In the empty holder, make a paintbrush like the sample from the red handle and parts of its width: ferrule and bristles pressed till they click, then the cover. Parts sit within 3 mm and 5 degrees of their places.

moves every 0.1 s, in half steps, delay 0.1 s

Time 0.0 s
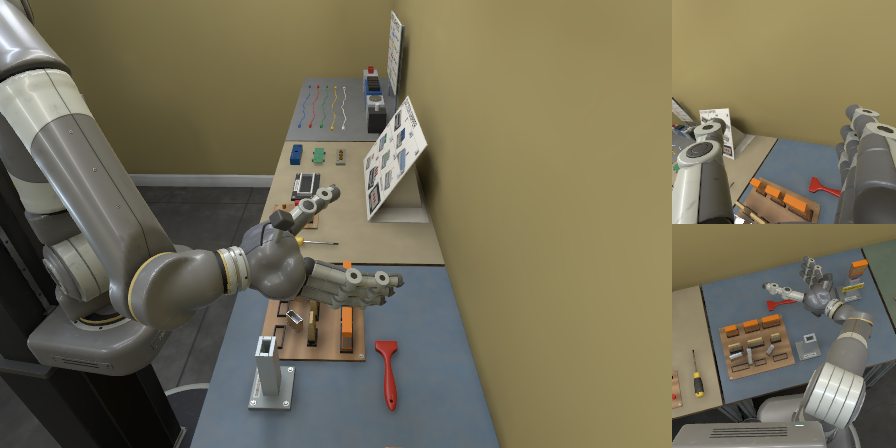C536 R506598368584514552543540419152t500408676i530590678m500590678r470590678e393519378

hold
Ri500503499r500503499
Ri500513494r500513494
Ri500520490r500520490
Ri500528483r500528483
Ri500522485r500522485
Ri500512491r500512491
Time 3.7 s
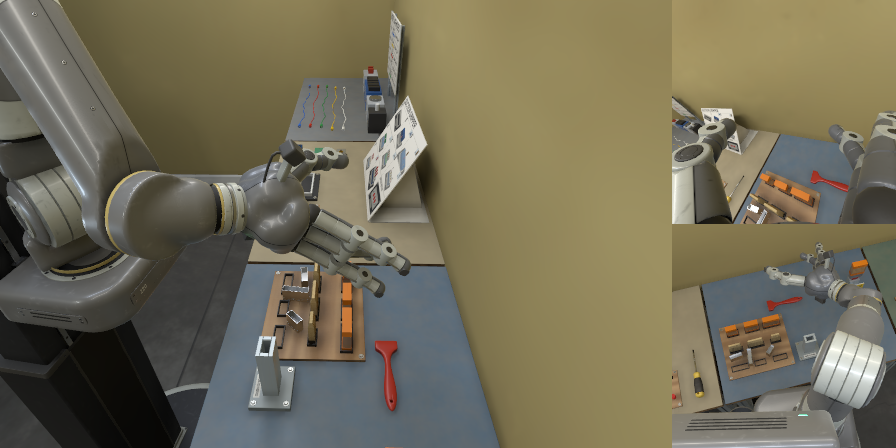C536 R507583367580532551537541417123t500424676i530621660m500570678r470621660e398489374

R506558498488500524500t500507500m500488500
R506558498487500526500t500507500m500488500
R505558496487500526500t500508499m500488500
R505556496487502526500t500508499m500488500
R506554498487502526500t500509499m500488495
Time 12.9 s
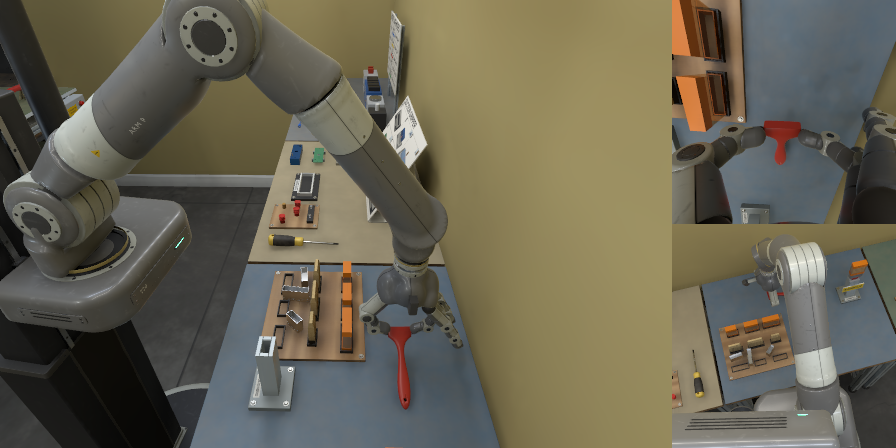C536 R532666381500600500600500503039t500465658i530607670m500528660r470607670e467523372

R483474498t500507497i500498501m500490497r500498501
R464448497t500508496i500496502m500487495r500496502
R448422498505504496500i500494503r500494503
R439408498513508494500t500509496i500493503m500486494r500493503
R439402504517512493500t500509497i500493503r500493503
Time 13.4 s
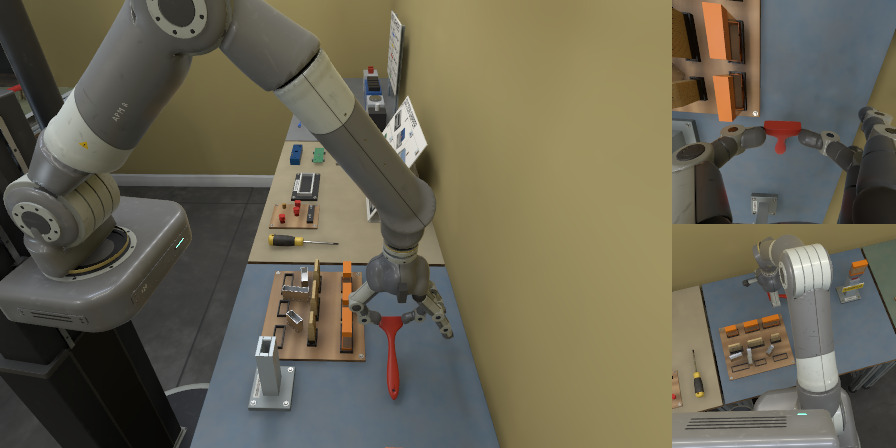C536 R524653381502600503600498501039t500466658i530601673m500528661r470601673e452510370

R443402518521514492500
R454410544523514492500
R469420569525514491500
R487440591527516493500
R501456603529516492500i500499501r500499501
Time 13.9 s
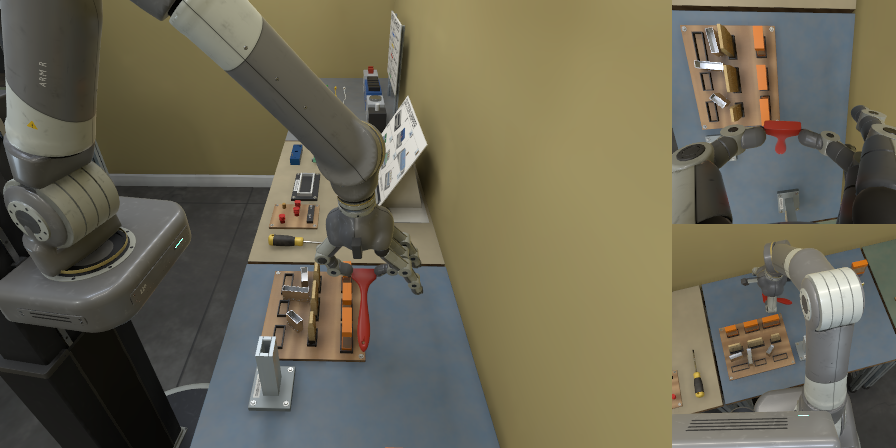C536 R512630390513597519599489488039t500466658i530596675m500528661r470596675e430497369

R511466609531514492500
R512470611531514493500
R514470610533516493500
R514468612533516493500
R514470610533514493500
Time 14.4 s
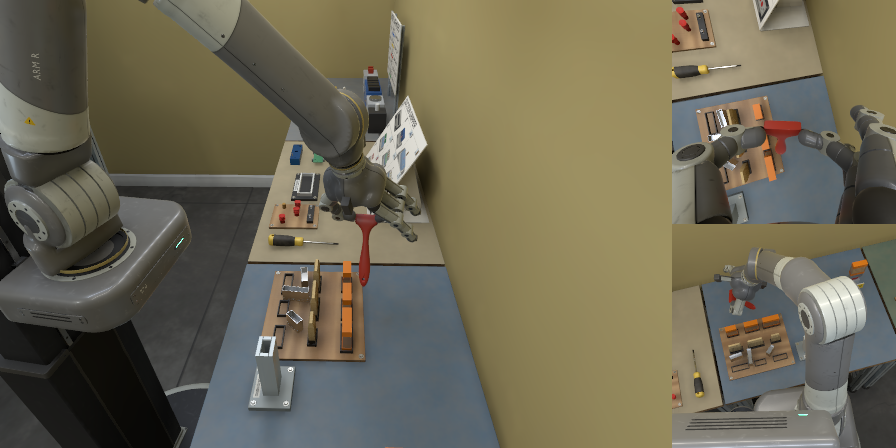C536 R515620420525588541595487470039t500466658i530595676m500528661r470595676e426495372

R514470612533514493500
R514470612531512493500
R514470610530512496500e544522465
R512476596526510497500e554528454
R511480580524508496500e560536448
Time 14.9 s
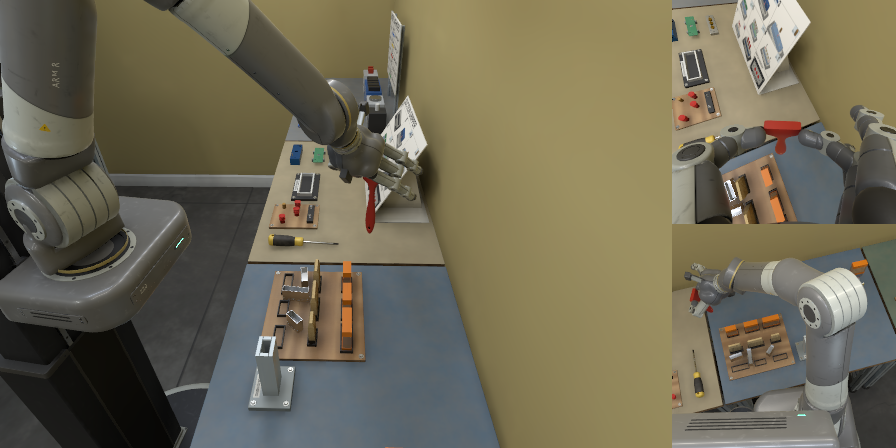C536 R520612453536571560589493455039t500466658i530595676m500528661r470595676e434499366

R509484572520506497500e571552433
R505492557514504498500e582570413
R505494540510502499500e580582408
R505492532510502499500e575584419
R503494532508502500500e562574448
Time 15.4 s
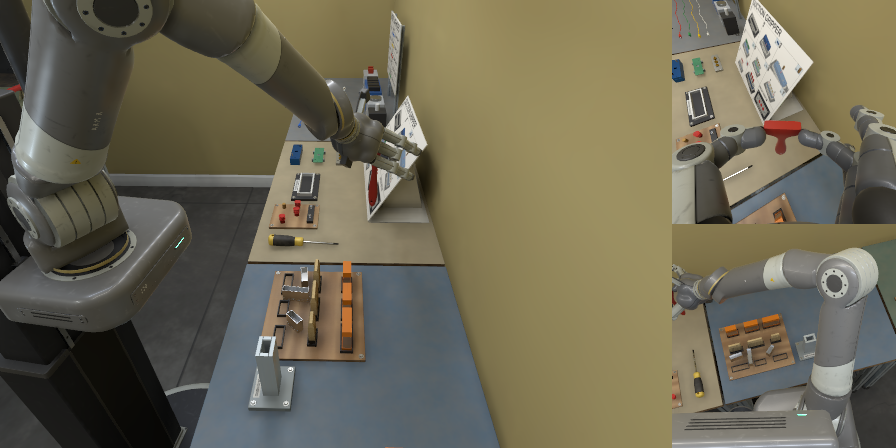C536 R521609468540562567587498451039t500466658i530595676m500528661r470595676e452516348

R502500537508502498500e557572466
R498510540508502498500e560578475
R500510529506502498500e545562483
Re523530492
R497500503502500499500e505510496
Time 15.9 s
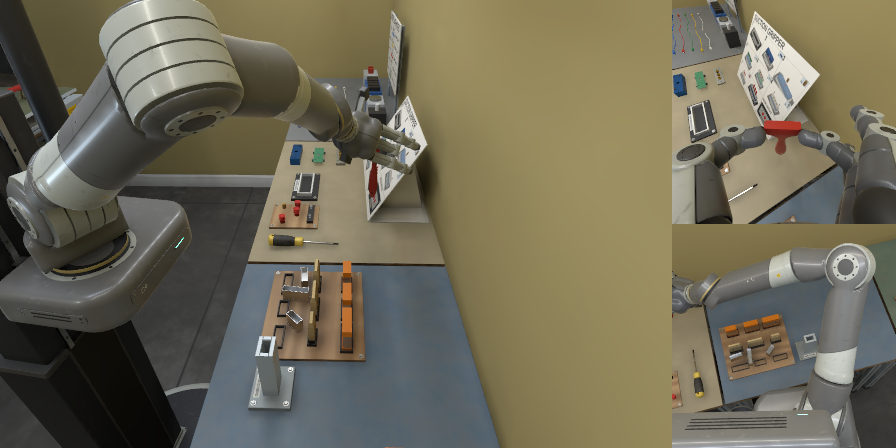C536 R522610477542558570586499449039t500466658i530595676m500528661r470595676e464530343

Re501504498
hold
hold
B498500497
B494500491
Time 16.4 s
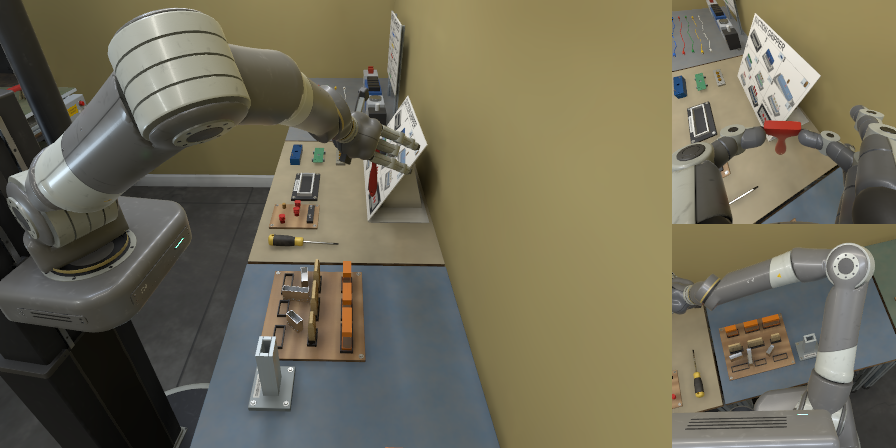C536 R522610477542558570586500449039t500466658i530595676m500528661r470595676e464531342

B489500481
B483500471
R499498496 B477501462
B472501454
R499500498 B468502447
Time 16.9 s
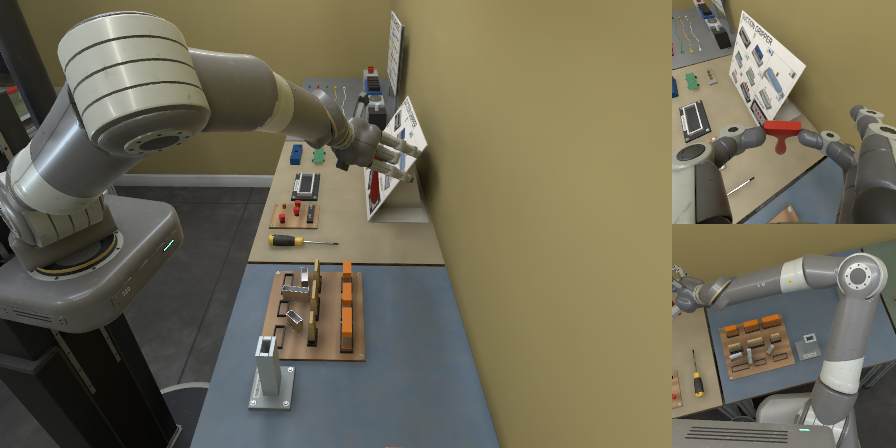C536 R522610463549558565580500440039t500466658i530595676m500528661r470595676e448531334

R500500500 B463502440
B459502435
B456503430
R498498501 B454503424
B453504423
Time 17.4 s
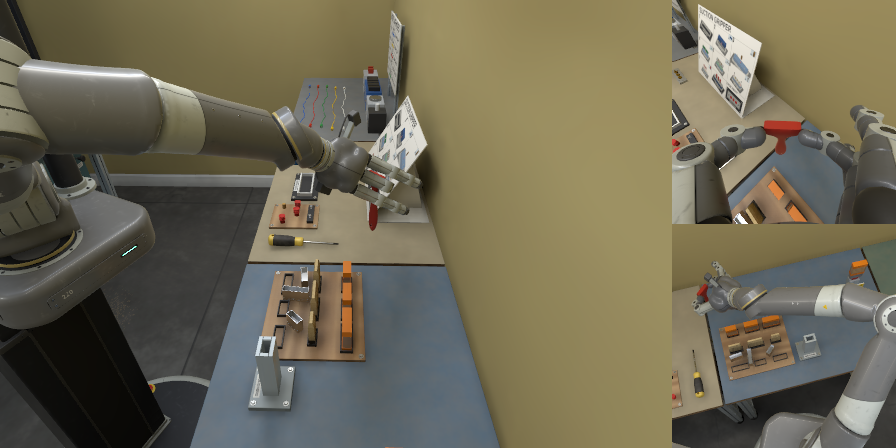C536 R517610431564558551563500422039t500466658i530595676m500528661r470595676e412531324

R500500500 B452504421
B451504421
B451504422
R499498502500502500500 B452504423
B453503426
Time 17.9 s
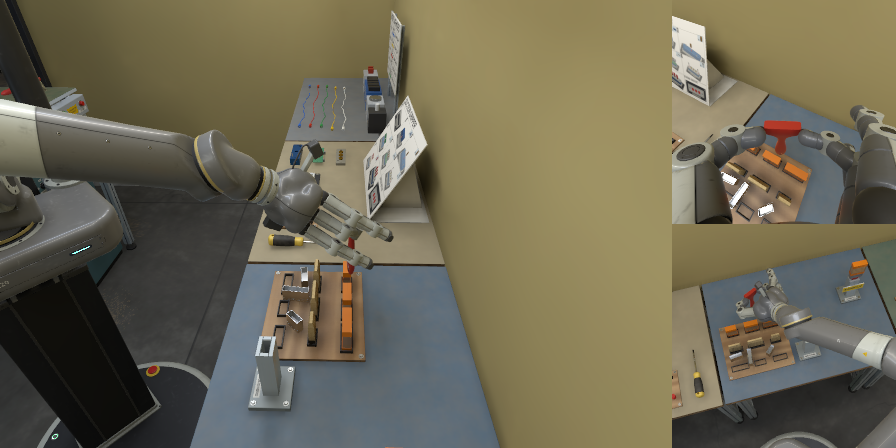C536 R500610394576558530537500407039t500466658i530595676m500528661r470595676e368531324

B456503430
B459503433
R501502498 B463503440
B467502447
R502500501 B472502455
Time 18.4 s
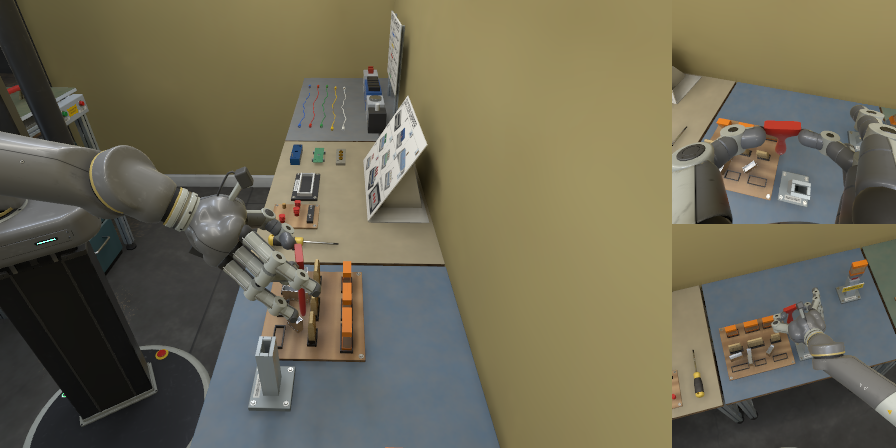C536 R478610369581558509511500401039t500466658i530595676m500528661r470595676e334531334

B476501462
B482501472
R501500502 B487501479
B493501487
R502502501500498500500
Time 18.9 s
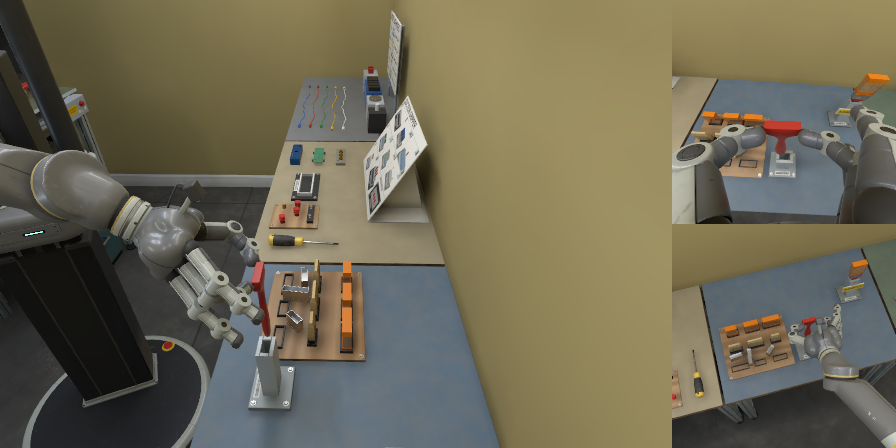C536 R466610360582558500500500400039t500466658i530595676m500528661r470595676e321531340

hold
hold
R498498501
hold
Rt500509496i500499500m500487495r500499500
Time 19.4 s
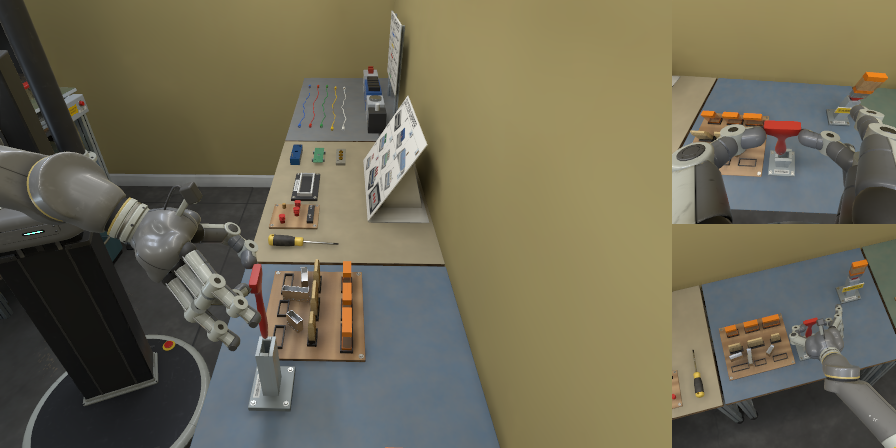C536 R466610360582558500500500400039t500466658i530595676m500528661r470595676e321531341

hold
hold
R500502494500502500500 B500500500
R501508487499504498500
R500524492
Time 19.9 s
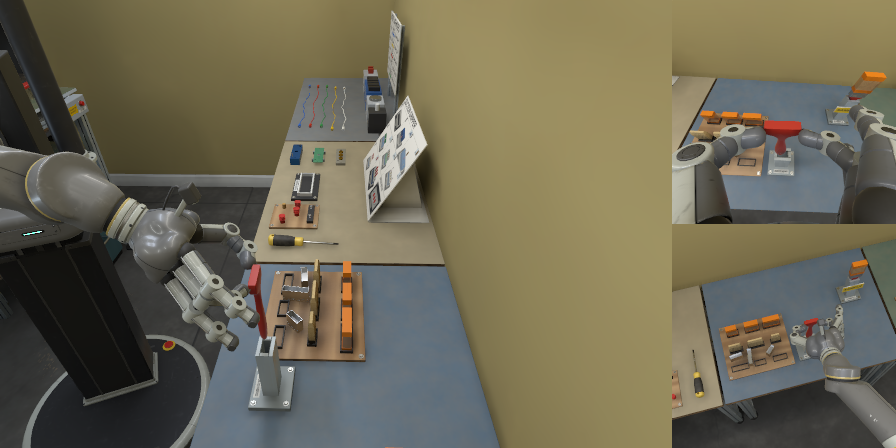C536 R466610359582558499499500400039t500466658i530594676m500528661r470594676e321531340

R499536498
R500540500
R500542500
R500550500
R499558498e506570469
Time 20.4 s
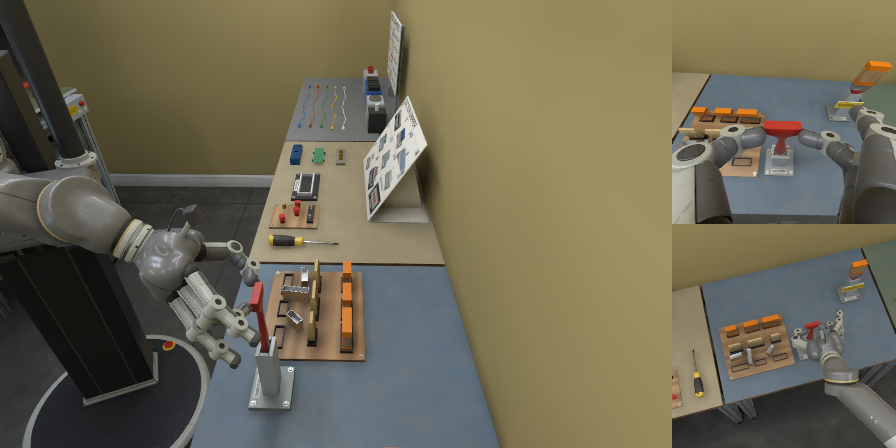C536 R466621358582557498498499400039t500466658i530594676m500528661r470594676e322546332

R500564500e504576470
R500568500e505578474
R498564501e505570480
R498558501e504564484
R500544500e506550490
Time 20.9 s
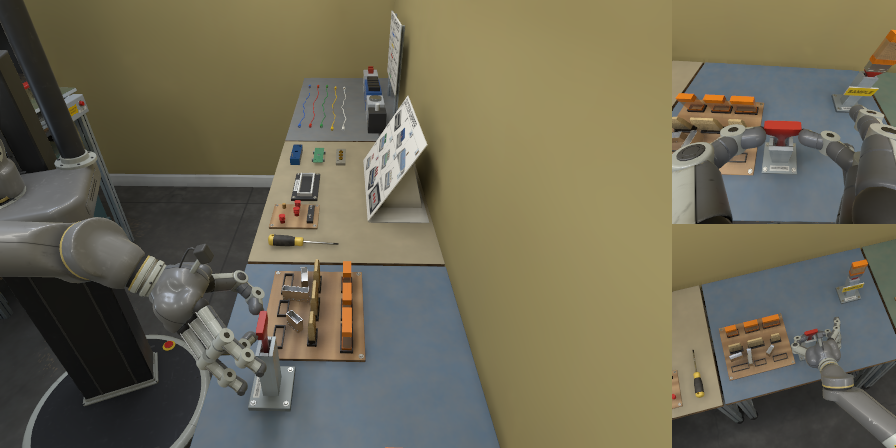C536 R466637358582557498498499400039t500466658i530594676m500528661r470594676e323562326

R500532500e502536493
R498516501e501518498
Re500506500
hold
hold
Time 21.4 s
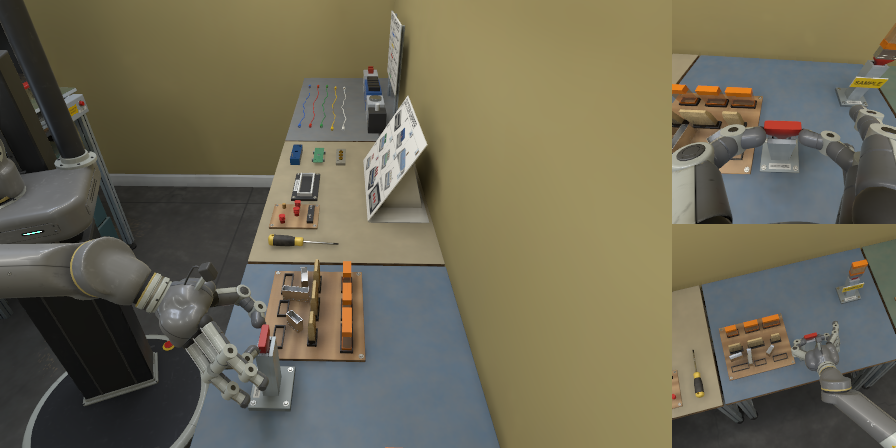C536 R466644358582557498498499400039t500466658i530594676m500528661r470594676e323571325

Rt500509497i500501500m500487495r500501500
Rt500504503i500505498m500494503r500505498
Rt500482518i500514493m500517517r500514493
R500500500t500457521i500520488m500546519r500520488
Rt500445513i500521486m500560511r500521486
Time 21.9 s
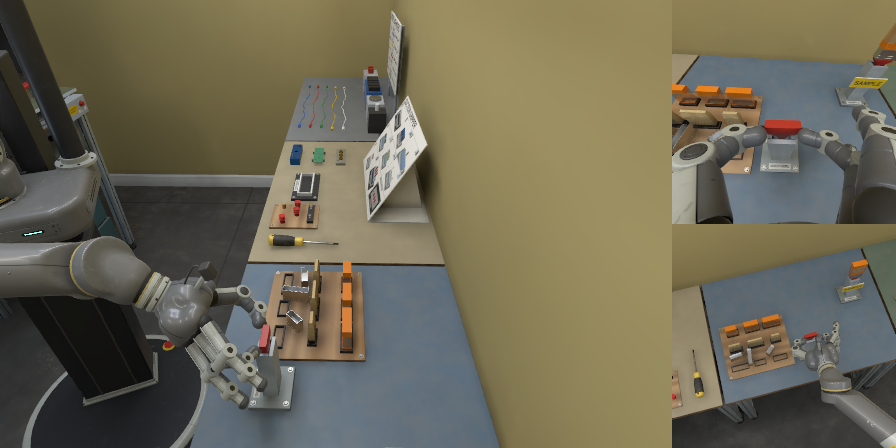C536 R466644358582557498498499400042t500465664i530600674m500530667r470600674e323570325

Rt500462503i500516489r500516489
Rt500481498i500510492r500511492
Rt500490497i500506495m500507498r500506495
hold
R500498500t500500498m500497499
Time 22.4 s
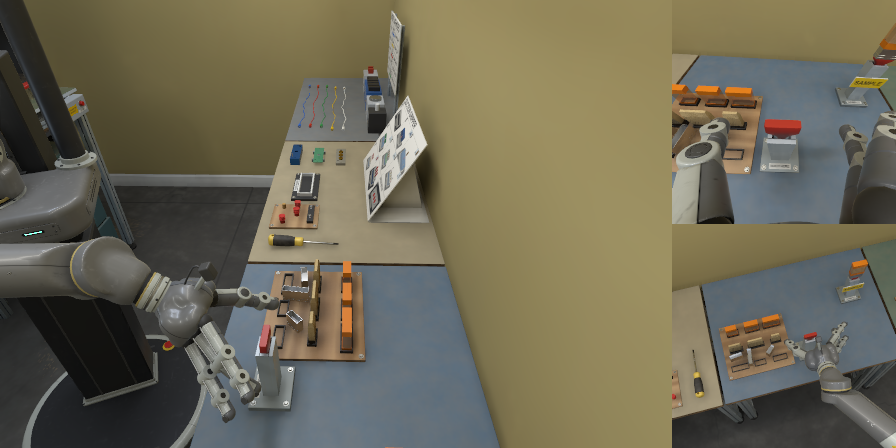C536 R466644358582557498498499400152t500410677i530621660m500590679r470624658e323571325

R494490502t500510499m500489500
R491480505500502500500m500489500
R489476505t500510499m500489499
R489476507499502502500t500508499m500489499
R491476513499502502500t500507500m500489500
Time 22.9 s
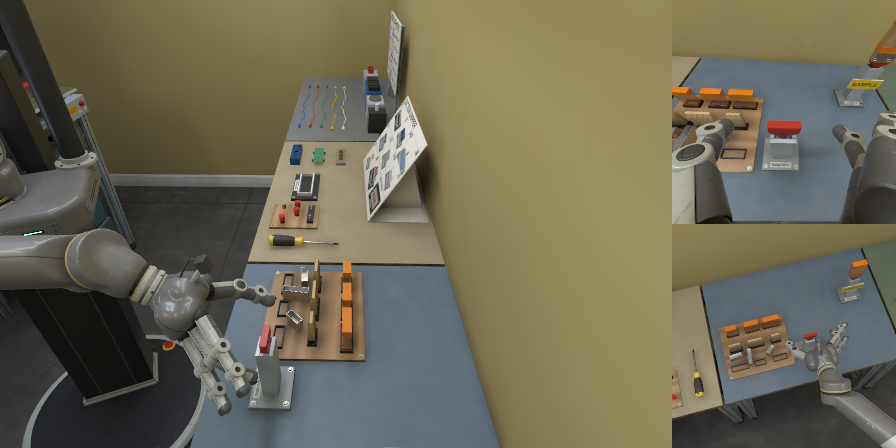C536 R464641359582557497497499400134t500420676i530622660m500577678r470622659e322567325

R493478521501504504500t500506500m500488500
R498480530501508504500t500507500m500487500e519478507
R500482537500508506500t500507500m500488500e529482509
R501484541498508507500t500508500m500488500e536478511
R501484541498510507500t500508500m500488500
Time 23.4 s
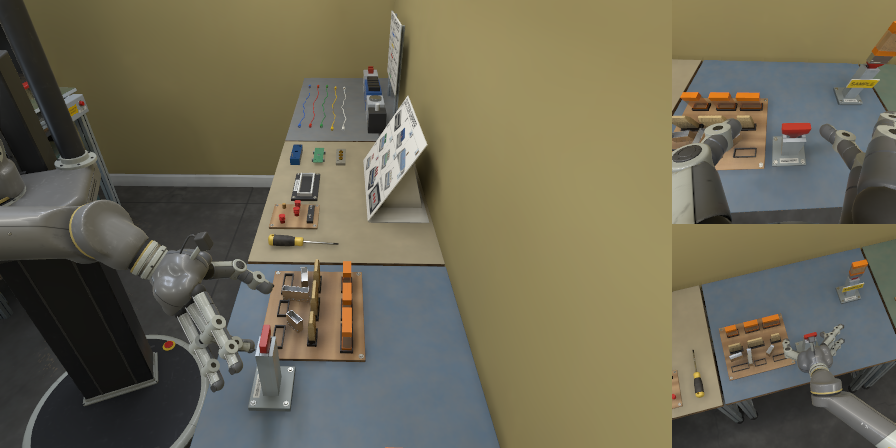C536 R463635366579560493492499400103t500431676i530622659m500557678r470622659e327559328

R503490543500512506500t500509500m500488500
R506494544500512506500t500510500m500488500
R508498545498512507500t500510500m500488500
R508498545498514507500t500510500m500488500
R508502545498514507500t500509500m500495500e564480530
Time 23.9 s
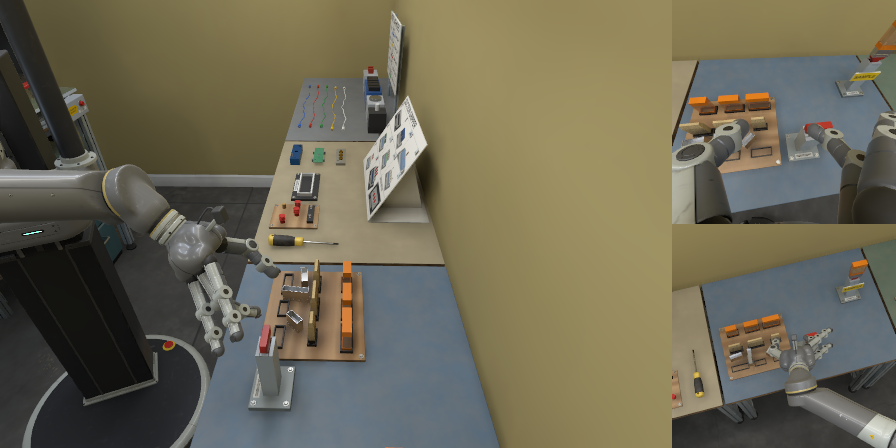C536 R464633378574565484480497402073t500443676i530622659m500539678r470622659e342552333

R508504543498514509500t500511500m500495500e563482533
R506508544498514509500t500511500
R506510544498514507500t500512500
R508510543498514507500t500512500
R507512542498514507500t500502499i500502498m500495499r500502498
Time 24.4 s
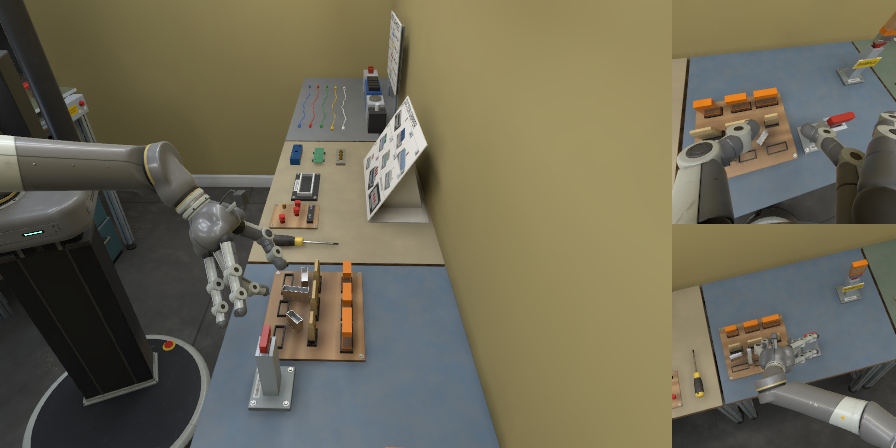C536 R466635390567569473468495406052t500458676i530622659m500533678r470622659e360547344

R507516542498514507500t500503499m500499500e562494545
R507520540498514507500t500503499m500497499e560500546
R507522540498514507500t500508499i500500499m500492498r500500499e559500548
R506522538498514507500t500500501i500504497m500501500r500503497
R506522538498514507500t500501500m500504501r500505496
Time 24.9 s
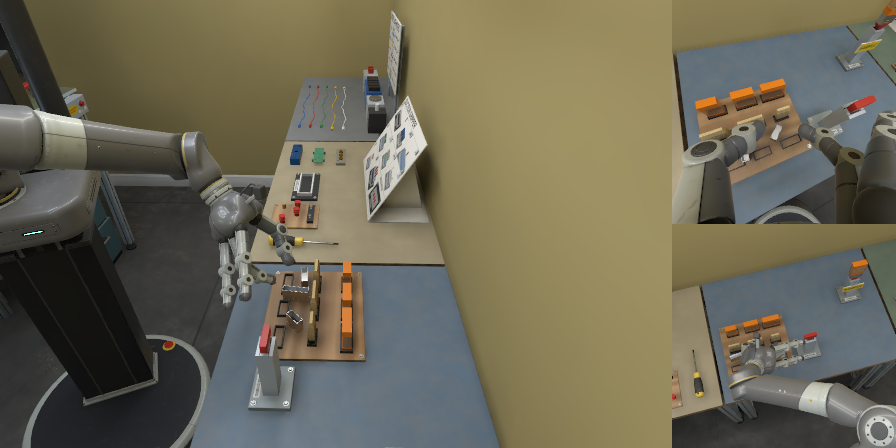C536 R468640399559572465457491410041t500464675i530620661m500528677r470621661e373546353

R506524536497514505500i500505496r500503497
R505524534497512505500t500501500i500504496r500505496
R507524533497512505500i500502498
R507526531497512505500e542520547
R507526531497510505500
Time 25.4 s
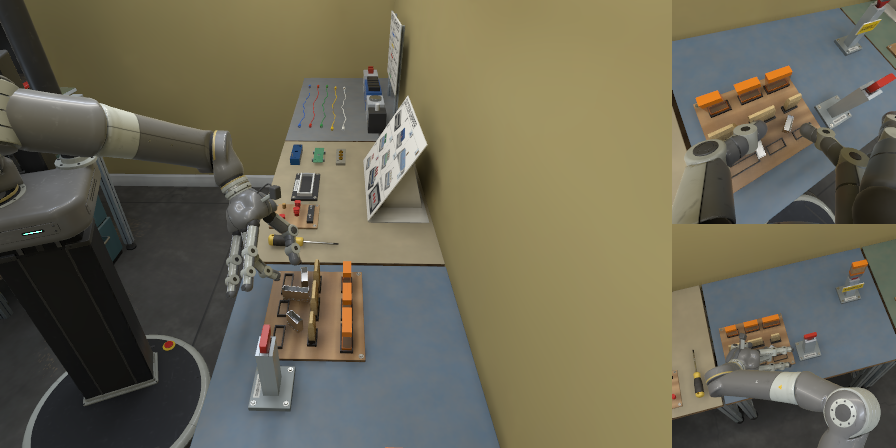C536 R470647410550574455446487417044t500465676i530624657m500532678r470624657e389549370

R506526523499508504500
R505524519499508502500
R504526515499508502500
R506524515499506502500
R505522509499504502500
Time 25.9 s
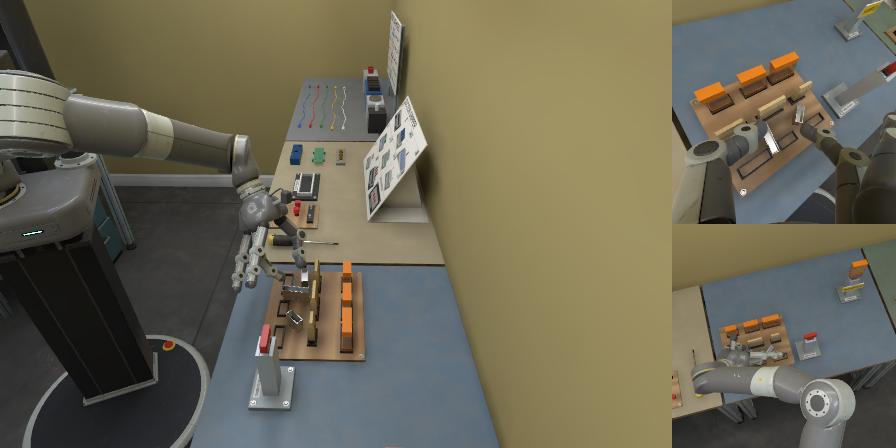C536 R472654416543575450439483422044t500465676i530625657m500532678r470625657e397553379

R504520505500504500500e513520511
R505518503500502500500e509520504
R506516498
R503516495
R501516496500502500500
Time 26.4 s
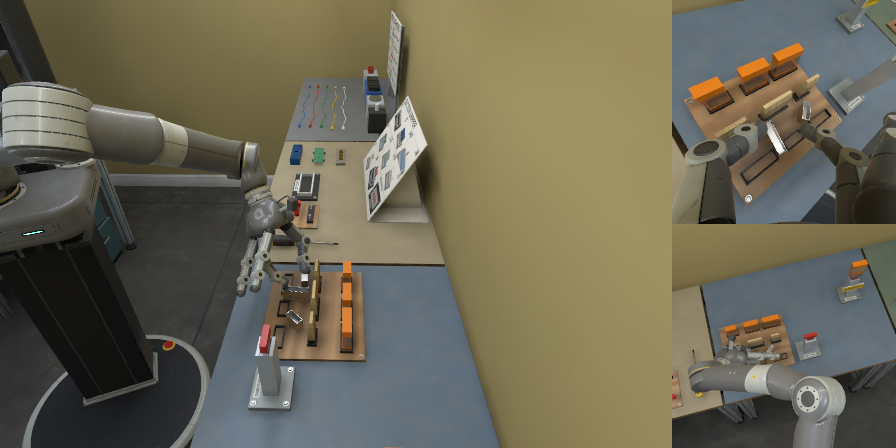C536 R474660416541575449438482424044t500465676i530625657m500532678r470625657e399557380

R501510498
hold
hold
hold
hold
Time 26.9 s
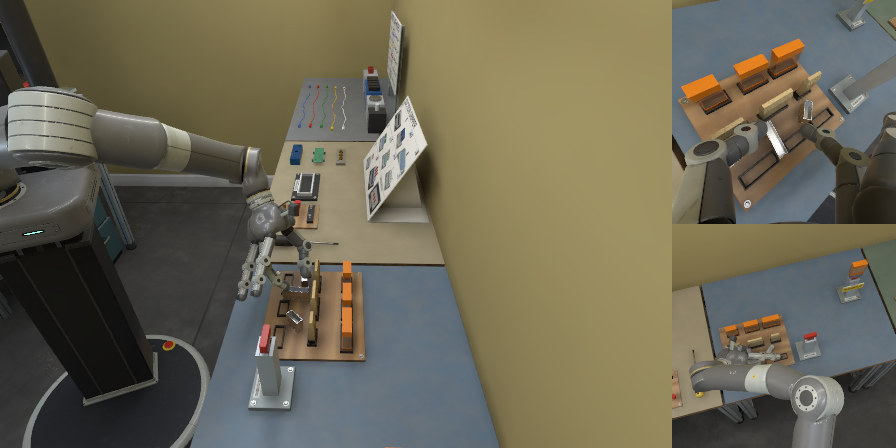C536 R474661416541575448437482424044t500465676i530625657m500532678r470625657e399558381

hold
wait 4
R500512500500498500500
R498524501
R498528501
R498526501e505522496
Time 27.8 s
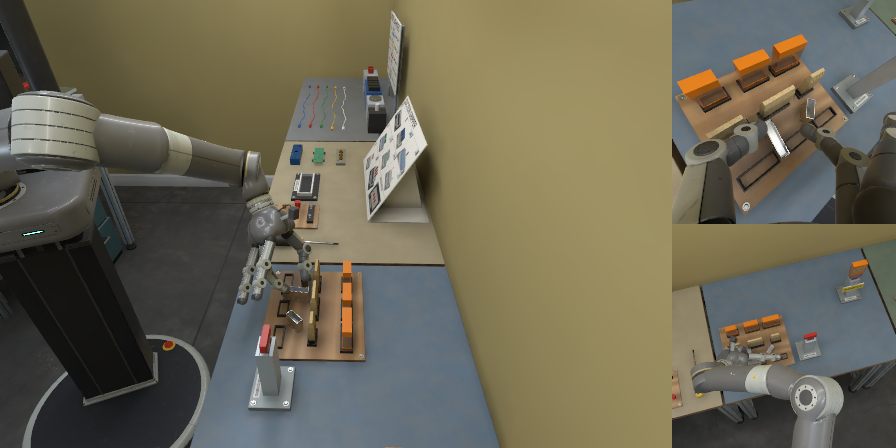C536 R474666416541575449438482424044t500465676i530625657m500532678r470625657e400561381

R498520501
R500512500
R499506502
R498502507
R497500513
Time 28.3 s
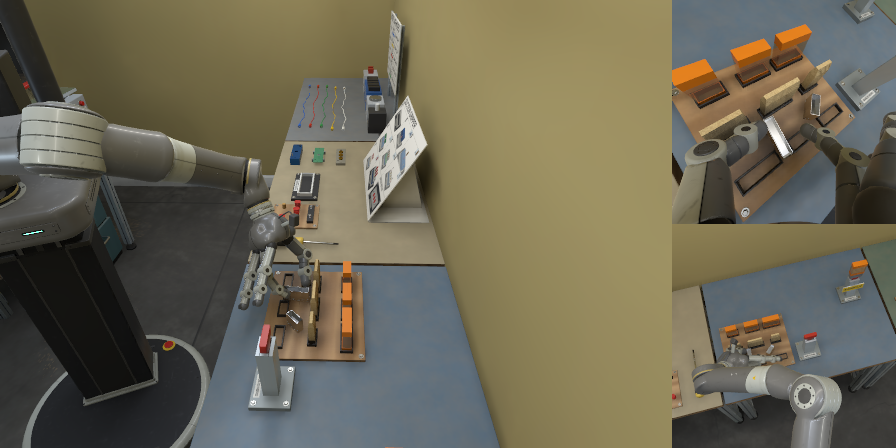C536 R474669417541575449438482424044t500465676i530625657m500532678r470625657e401563381

R497500519
R496498524
R497498526
R496500524
R497500519
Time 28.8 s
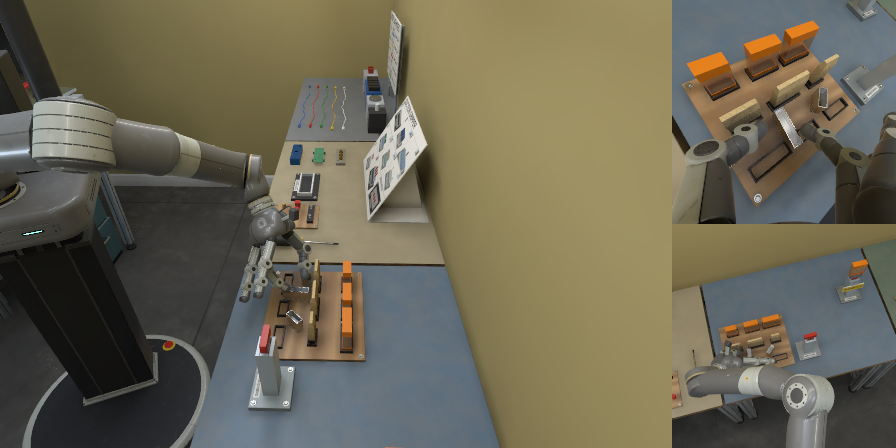C536 R473669423541575449438482424044t500465676i530625657m500532678r470625657e403563386

R498500515
R500498506
R500486500e495496491
R500476500500502500500
R495480518501518498500
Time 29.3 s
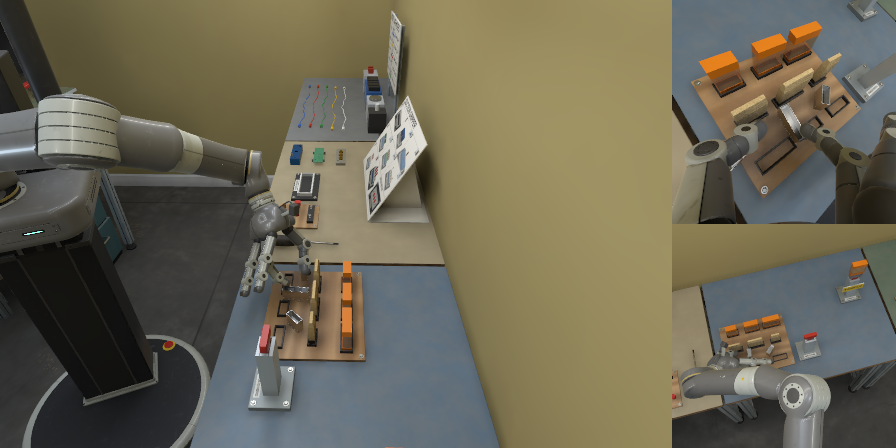C536 R473667425541575449438482424044t500465676i530625657m500532678r470625657e404563387

R492490538500534494500
R494496545498542492500
R495498543496546493500e522512596
R498500540495546491500
R505504540495544489500
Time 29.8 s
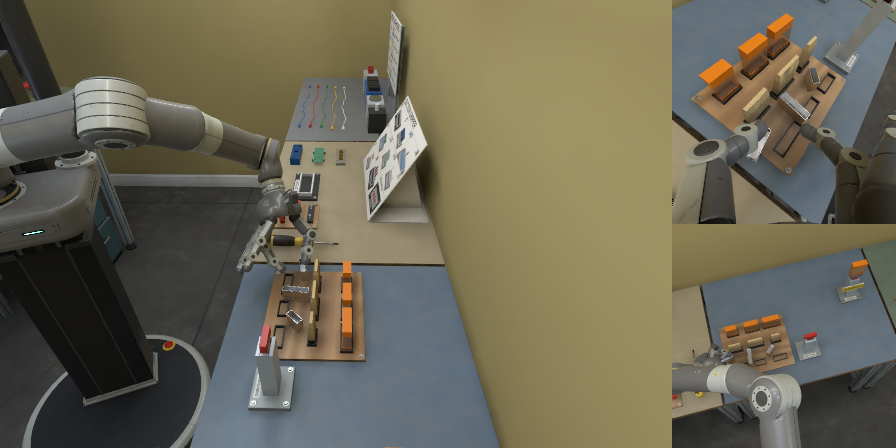C536 R471665435524572435412487454044t500465676i530625657m500532678r470625657e409563409

R512504538492544488500
R517504533491542488500
R524506529491538488500
R527506522491532488500
R516504512494520491500
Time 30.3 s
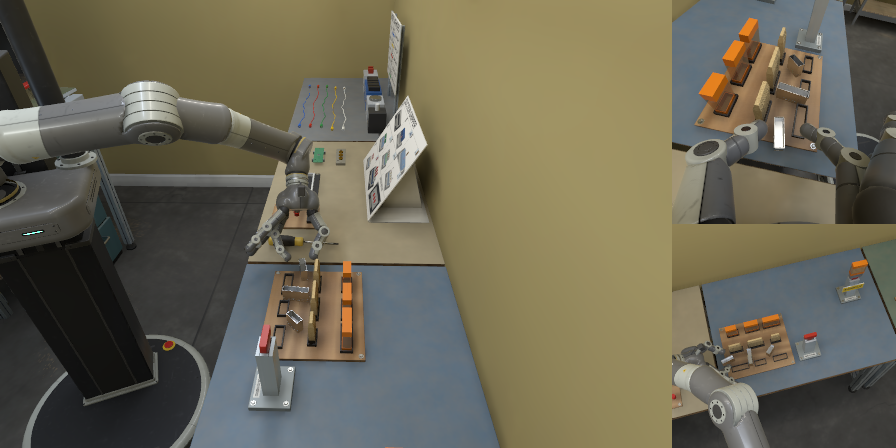C536 R476666443504565424401495491044t500465676i530625657m500532678r470625657e411575435

hold
R499498498
hold
R500502500500496500500t500504500m500496500
R497518497491488498500t500512500m500488500e501510498
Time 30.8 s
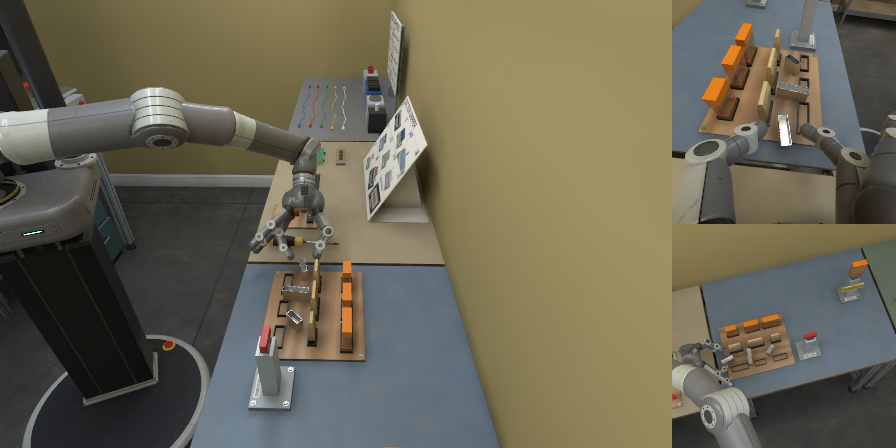C536 R477666444503564423400497494044t500465676i530625657m500532678r470625657e410576438

R494532491484480496500e501516498
R495538491489484497500t500512500m500488500
R499530490496494499500t500512500m500489500
R498516494t500506498i500498502m500490497r500498502
R499506498t500502500i500500499m500499500r500500499
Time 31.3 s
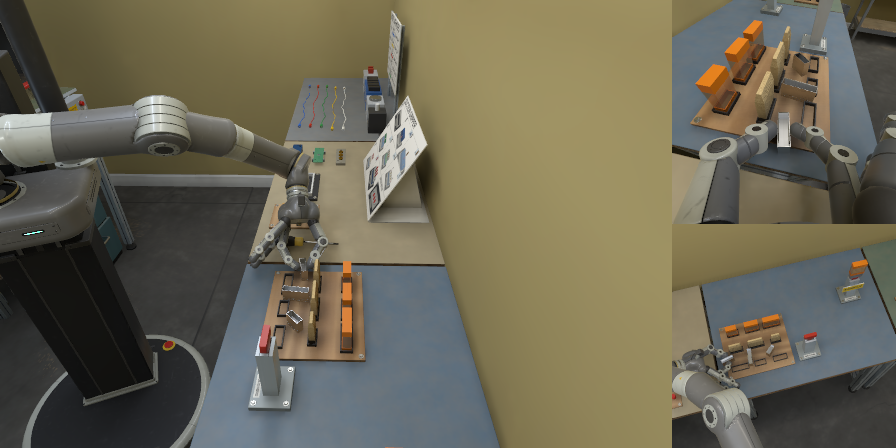C536 R476674441512557419401497484013t500481676i530624657m500517678r470625657e411580437

Rt500508497i500497502m500485494r500498502
Rt500519492i500494505m500471486r500495504
Rt500527486i500493506m500460476r500494505
Rt500526487i500492506m500461477r500491507
Rt500526487i500492506m500461477r500492506
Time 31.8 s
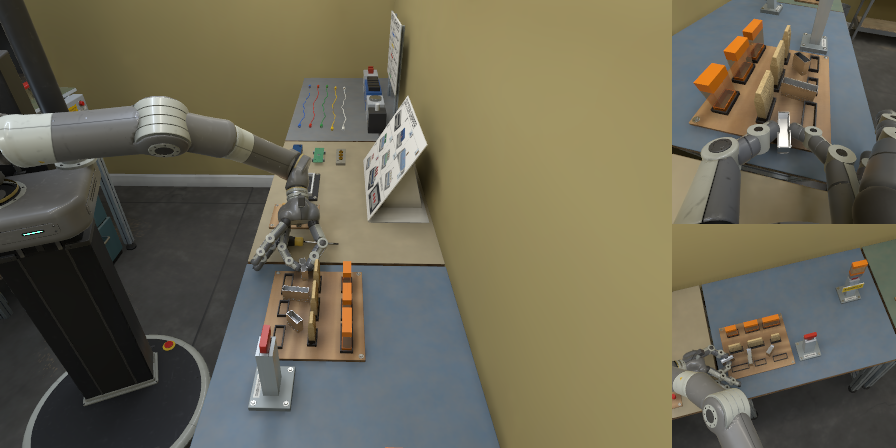C536 R476674441512558419401497483009t500482675i530618663m500515677r470618663e411581437

Ri500492505r500492506
Ri500492505r500492505
Ri500492505r500493504
Ri500492505
R498498501i500492505r500495503
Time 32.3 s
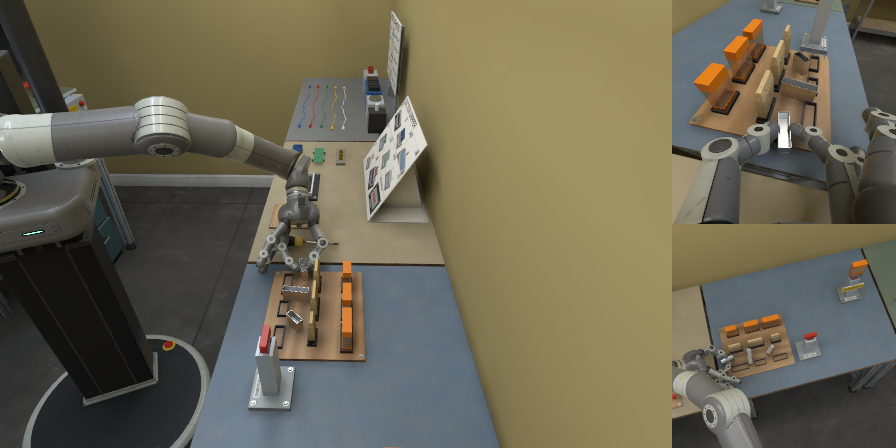C536 R476674441512558419401497483009t500482675i530606670m500515677r470605671e411581437

R498492501i500491504r500494503
R500482500
R499472498i500495502
R499460498r500496502
R501430498e496452486
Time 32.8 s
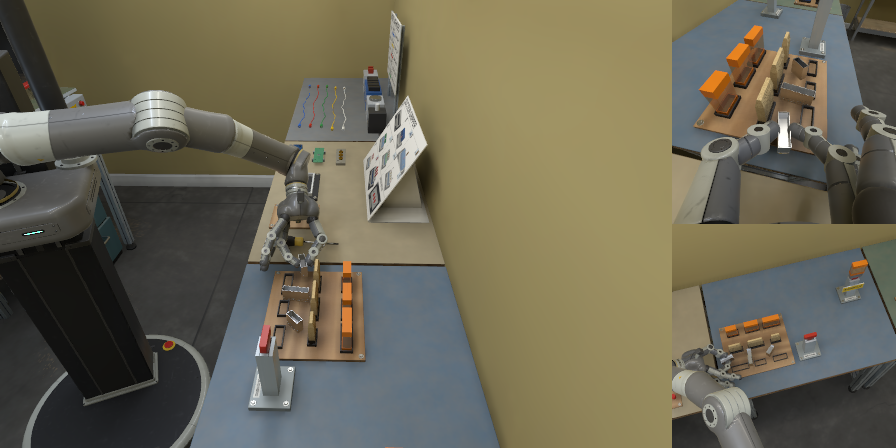C536 R476668441512558419401497483009t500483675i530595676m500515677r470599675e410576436

R500402494500502500500e493434481
R499392473500504500500e490422470
R496398449501508502500e486422458
R495418422501510502500e487432444
R494440402498510501500e485444431
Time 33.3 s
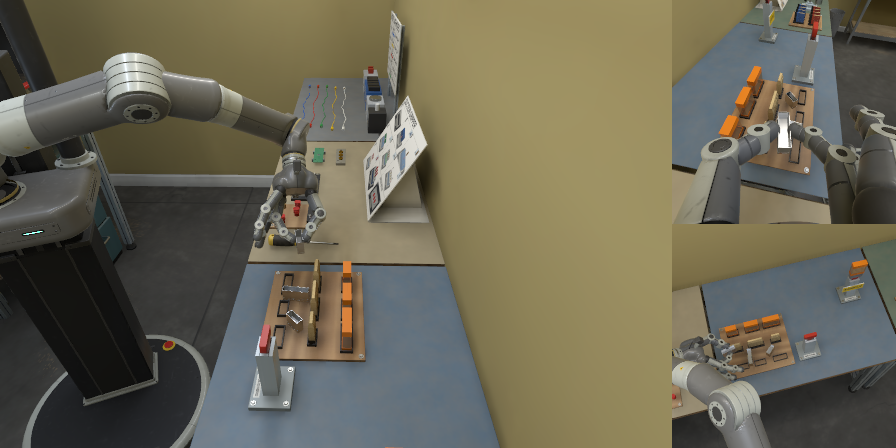C536 R475643431509558419401497487009t500483675i530595676m500515677r470596676e407555425

R494460388498510501500e486458425
R493470384500510500500e485464423
R493474384500510500500e484470426
R493474384498510501500e481474431
R493476384499510502500e480480433
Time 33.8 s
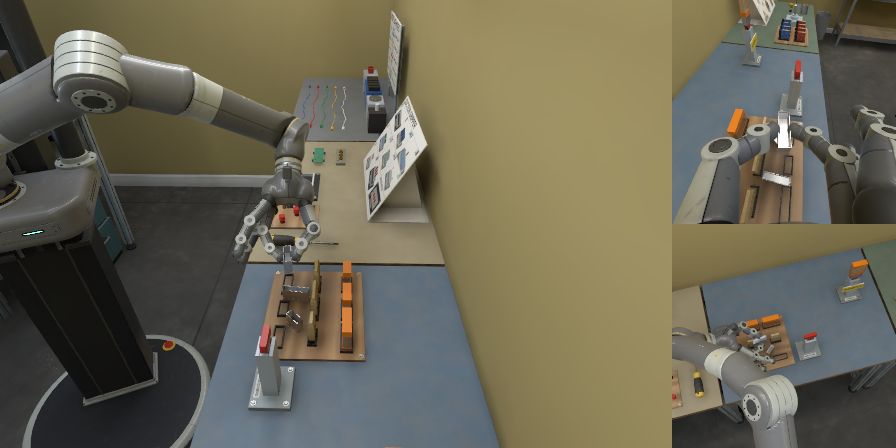C536 R473634400502558418400498495009t500483675i530595676m500515677r470596676e402545405

R493476384501510502500e476480434
R492480386500510500500e476484436
R491482392498508501500e475488440
R493490405500506500500e479494448
R495498421500504500500e483500455
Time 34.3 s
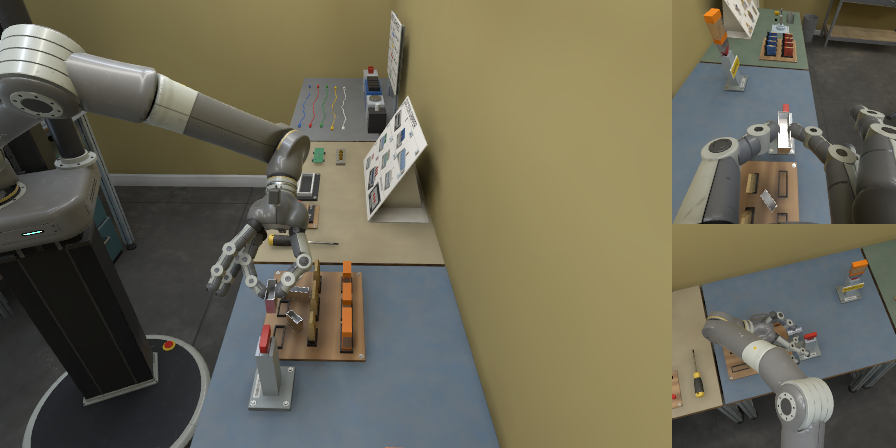C536 R470629370495558419400497503009t500483675i530595676m500515677r470596676e395542388

R497512443
R498522461
R499516482
hold
R498498501499500498500
